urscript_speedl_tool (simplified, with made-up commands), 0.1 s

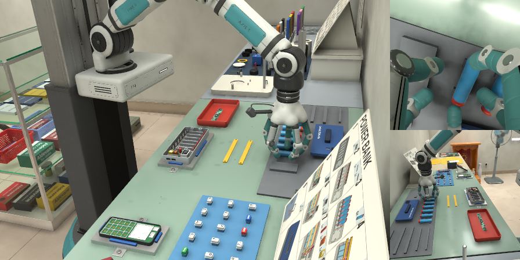R 218 548 963, -2 100 -5, 82 4 56, 53, tips 0 -33 147, 36 -12 148, 20 27 147, -22 29 148, -33 -10 147. Base. Camera 1343, -3 44 90, 100 7 0

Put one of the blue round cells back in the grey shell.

speedl(in_tool([0.003, 0.004, 0.003, 0.00, 0.00, 0.00]), a=5)
rq_move(178)
set_thumb([0.000, 0.022, 0.000])
set_index([0.000, 0.000, 0.000])
set_middle([-0.019, -0.037, 0.001])
set_ring([0.000, 0.000, 0.000])
set_little([0.033, 0.010, 0.001])
set_base([0.000, 0.000, 0.00])
